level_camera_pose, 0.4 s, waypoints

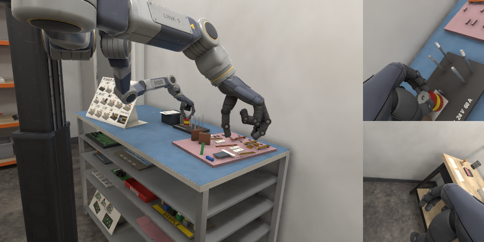R 151 171 576, 1 100 0, 100 -1 0, 49, tips 15 14 125, 24 79 126, 6 78 125, -10 40 66, -21 40 60. L 46 351 1476, 0 100 0, -96 0 -28, 15, tips 19 -34 123, 23 -63 124, 5 -65 125, -10 -40 62, -21 -39 56. Base. Camera 428, 1 25 97, 100 -4 0
R538543394501600500600499500049t500500500i500500500m500500500r500500500l500500500 L512588619500600500404500472015t500500500i500500500m500500500r500500500l500500500 B500500500

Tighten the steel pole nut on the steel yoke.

R538543394500600499600500499049m500499500l499500500 L511587619501600500403502525000t496477491i499511497m500516494r500499496l500499497 B500500501
